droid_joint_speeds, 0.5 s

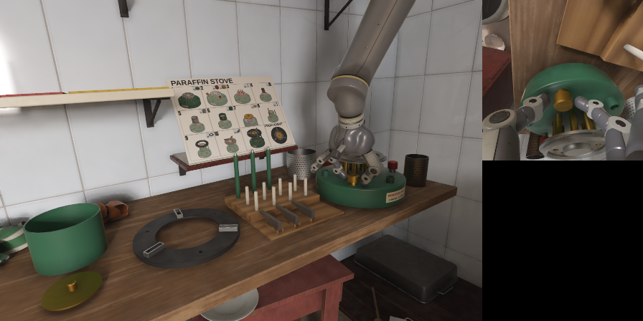R joints -19 33 -3 114 -49 32 10, 612 71 94, 29 -25 -92, 82 57 10, 39, tips 0 -32 175, 30 116 164, 0 30 178, -30 117 164. Torso joints 805. Base. Camera -77 487 355, 96 -12 -25, -14 -99 -6

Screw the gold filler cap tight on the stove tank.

[0.19, -0.09, 0.11, 0.17, -0.12, -0.35, -0.40, 0.74, 0.000, 0.000, 0.000, 0.000, 0.004, -0.004, 0.000, 0.000, 0.000, 0.000, 0.004, -0.004, 0.000, 0.000, 0.000, 0.000]
